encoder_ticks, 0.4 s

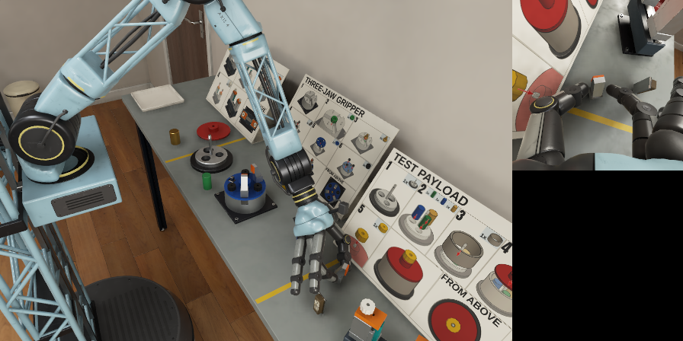R joints 13 46 -20 115 75 -24 54, 595 -481 39, 11 -71 -70, -93 -31 18, 30, tips 0 -28 176, 30 125 157, 0 26 178, -30 125 157. Torso joints 537. Camera 153 -910 784, 36 71 -61, 89 -45 0
2195,2569,1821,3362,2903,1774,2661,30,0,-28,176,30,125,157,0,26,178,-30,125,157,537

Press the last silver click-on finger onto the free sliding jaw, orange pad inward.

2197,2568,1821,3363,2899,1774,2664,20,0,-22,175,30,125,157,0,20,178,-30,125,157,537
